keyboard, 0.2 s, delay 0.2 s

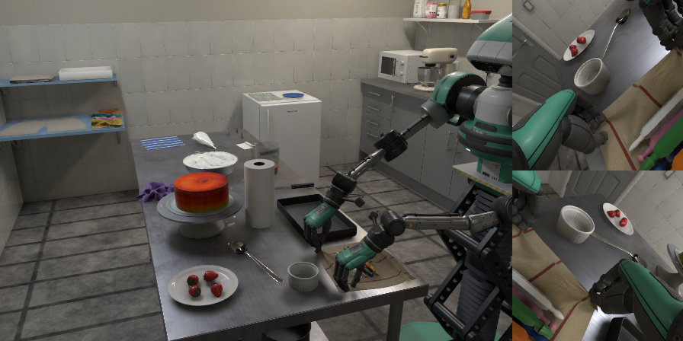R 192 724 1282, 0 100 0, -88 0 -47, 0, tips 15 44 124, 22 53 126, 2 47 125, -12 47 122, -28 49 109. L 250 738 1092, -3 100 0, 100 3 7, 12, tips 15 -30 125, 21 -59 125, 4 -54 126, -13 -56 122, -28 -59 109. Base. Camera 1594, 0 34 94, 100 1 0

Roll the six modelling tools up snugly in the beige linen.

L> d2 x12 thumb 0 -3 0 index 0 3 0 middle 0 1 0 ring 0 3 0 little 0 3 0
